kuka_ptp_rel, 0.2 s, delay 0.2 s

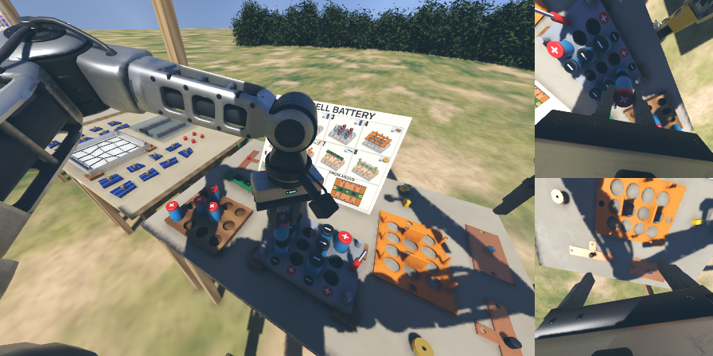R joints 128 79 -121 107 -82 94 -71, 380 -400 182, 0 0 -100, 99 12 0, 110. L joints 108 22 -101 114 103 -79 116, 343 32 155, 0 0 -100, -44 90 0, 32. Torso joints 427. Base. Head 12 41. Camera 123 17 459, 74 16 -65, 21 -98 0

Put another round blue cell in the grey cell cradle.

R: PTP_REL {A1 -0.12, A2 0.02, A3 -0.08, A4 0.05, A5 -0.09, A6 -0.18, A7 0.02}
L: PTP_REL {A1 -0.23, A2 -8.61, A3 0.54, A4 -7.86, A5 1.11, A6 -0.05, A7 0.72}
L: GRIP(20.6)
SET_torso({t1 1.2})
